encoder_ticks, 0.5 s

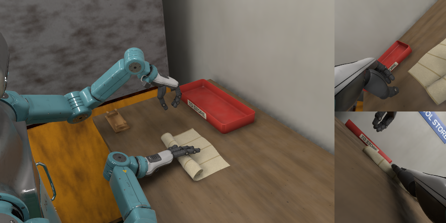R joints 58 0 -86 90 -16 -90 87, 522 79 846, 47 -1 -88, 88 -2 47, 28, tips 56 105 73, 26 142 98, 5 153 102. L joints 60 31 -26 95 34 -94 24, 614 270 981, 0 0 -100, -100 1 0, 20, tips 15 -29 125, 21 -64 125, 4 -64 125. Torso joints 269. Base. Camera 224 -611 1547, 33 78 -52, 89 -44 -9
2710,2045,1068,3074,1864,1021,3034,28,56,105,73,26,142,98,5,153,102,2733,2402,1757,3125,2436,978,2320,20,15,-29,125,21,-64,125,4,-64,125,269,0,0,2048

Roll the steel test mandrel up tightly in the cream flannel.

2757,2010,1128,2878,1904,1187,3008,30,56,103,76,26,143,98,5,153,103,2734,2402,1757,3123,2436,978,2319,20,15,-29,125,21,-65,125,4,-64,125,269,0,0,2048
